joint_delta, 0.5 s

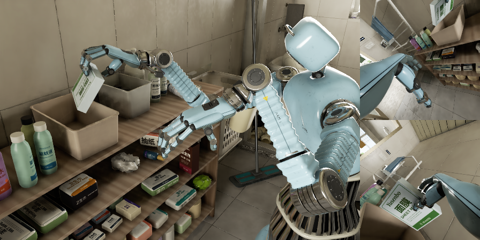R joints 87 12 17 73 16 -50 -13, 863 -79 631, 68 16 -71, 68 22 70, 24, tips 16 63 129, 25 104 127, 6 104 127, -11 105 122, -28 107 107. L joints 72 64 -7 118 58 -106 44, 599 224 517, 0 0 -100, -100 0 0, 108, tips 16 -23 126, 25 -155 127, 6 -155 127, -11 -156 122, -28 -156 103. Torso joints 193. Camera 734 925 953, -14 -88 -45, -99 15 1

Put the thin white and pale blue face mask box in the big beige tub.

R642534480311431405567486t502520494i498488497m500494499r500498500l500500500 L502501501499502499500500
